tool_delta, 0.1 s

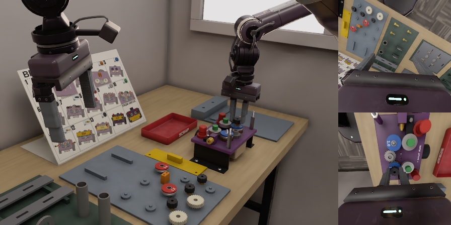R 235 431 1027, 0 100 0, -85 0 53, 24. L -154 237 550, 11 99 9, -22 11 -97, 110. Base. Camera 541, 1 38 93, 100 -3 0

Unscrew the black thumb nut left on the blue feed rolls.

R500500500500500458496 L500500500 B500500500
